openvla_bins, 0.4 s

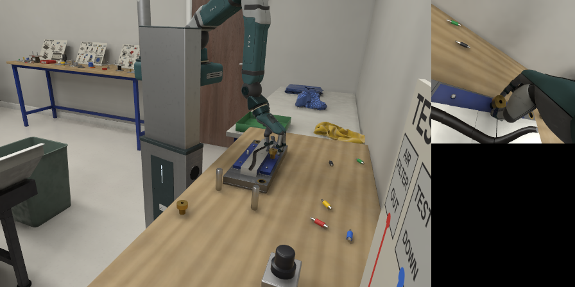R 214 24 1101, -3 93 36, 69 29 -67, 19, tips 15 23 125, 14 70 126, 7 45 69. Base. Camera 490, 4 -93 -36

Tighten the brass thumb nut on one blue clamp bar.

128 128 128 128 128 128 27 111 135 127 143 121 127 128 128 128 128 128 128
